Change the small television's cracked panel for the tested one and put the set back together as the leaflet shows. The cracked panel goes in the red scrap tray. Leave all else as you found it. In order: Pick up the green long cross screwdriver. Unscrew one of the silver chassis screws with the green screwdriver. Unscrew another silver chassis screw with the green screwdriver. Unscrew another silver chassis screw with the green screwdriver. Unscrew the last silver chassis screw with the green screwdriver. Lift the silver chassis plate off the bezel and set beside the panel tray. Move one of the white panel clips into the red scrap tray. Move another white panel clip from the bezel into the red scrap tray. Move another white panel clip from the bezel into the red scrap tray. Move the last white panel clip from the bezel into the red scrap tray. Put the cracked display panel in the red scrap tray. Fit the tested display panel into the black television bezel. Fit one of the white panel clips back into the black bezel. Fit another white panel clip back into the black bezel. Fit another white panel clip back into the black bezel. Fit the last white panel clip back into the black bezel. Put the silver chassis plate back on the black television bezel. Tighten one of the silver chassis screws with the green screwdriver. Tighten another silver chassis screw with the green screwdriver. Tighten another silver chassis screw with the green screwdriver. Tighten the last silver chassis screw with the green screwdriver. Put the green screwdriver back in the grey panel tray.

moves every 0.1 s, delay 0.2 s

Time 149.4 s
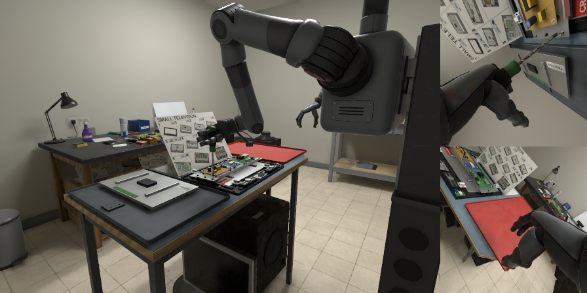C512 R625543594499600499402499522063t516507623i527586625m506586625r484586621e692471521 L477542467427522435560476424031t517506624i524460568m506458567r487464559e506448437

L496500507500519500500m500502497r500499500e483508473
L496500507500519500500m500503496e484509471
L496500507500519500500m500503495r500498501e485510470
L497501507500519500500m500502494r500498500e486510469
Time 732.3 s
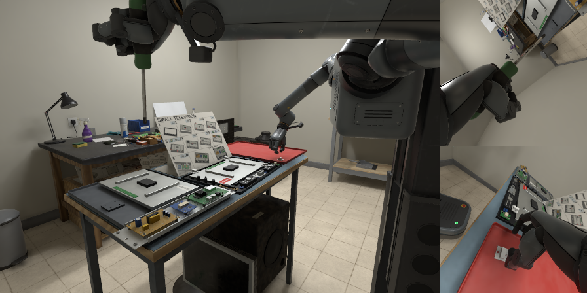C512 R576577566499600496427497432019t517522608i526571609m506544574r487540567e635466547 L449475350402513489510488401000t523465594i525456566m506462566r487462560e580479306

R471494470502504505500
R472495470501503505500
R472496470501503505500
R474495472501503504500
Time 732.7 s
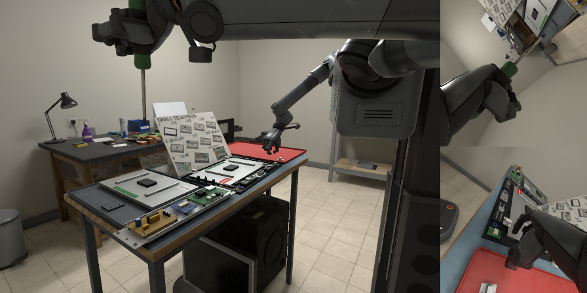C512 R563575553492600499424493436019t517522608i526571609m506544574r487540567e635462546 L449476350402513489510488401000t523465594i525456566m506462566r487462560e580479306

R478493475501503504500
R483494480501502503500
R488497486501502502500
R494499492
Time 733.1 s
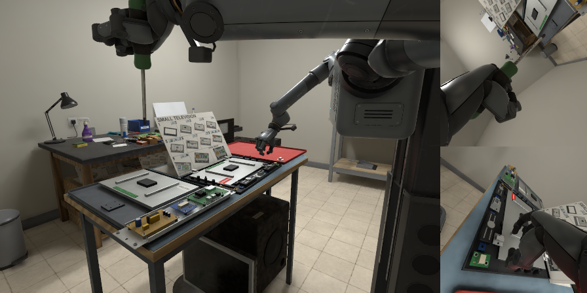C512 R552572541486599501421490439019t517522608i526571609m506544574r487540567e635462546 L449476350402513489510488401000t523465594i525456566m506462566r487462560e580479306

R498500497500500501500
hold
R500500501
hold
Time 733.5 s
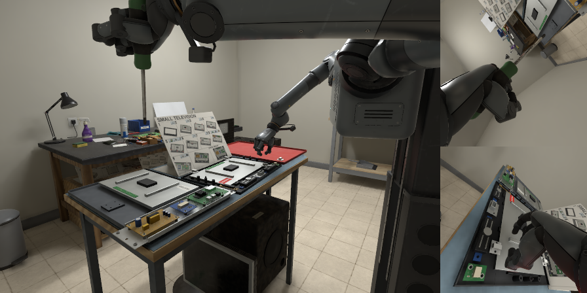C512 R550572538485599502421489440019t517522608i526571609m506544574r487540567e635462546 L449475350402513489510488401000t523465594i525456566m506462566r487462560e580479306

Rt500498504i500503505
Rt500489512i501514513
Rt500476515i502526515
Rt500471510i502529508
Rt501476503
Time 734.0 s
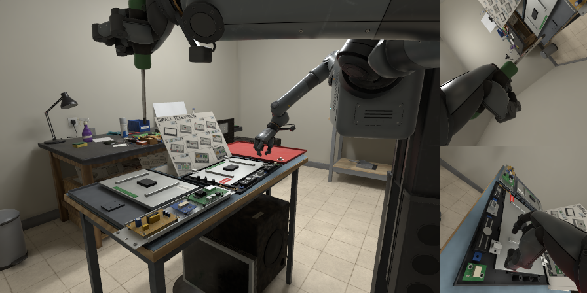C512 R550572538485599502421489440025t517519612i526576616m506544574r487540567e635463546 L449475350402513489510488401000t523465594i525456566m506462566r487462560e580479306

Ri501509498
Rt500494499
Ri500501500
hold
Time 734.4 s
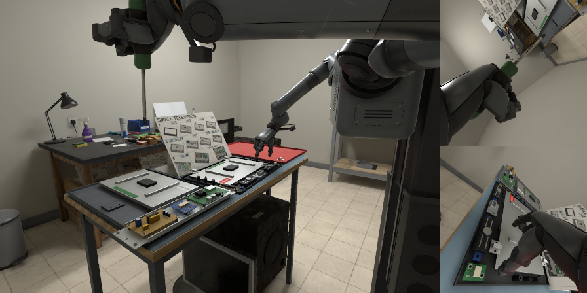C512 R550572538485599502421489440069t517489622i529604624m506544574r487540567e635463546 L449475350402513489510488401000t523465594i525456566m506462566r487462560e580479306

hold
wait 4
R500501500t500508502i500495501
R500502500t500514502i499488501
R501503501t500517502i499485501
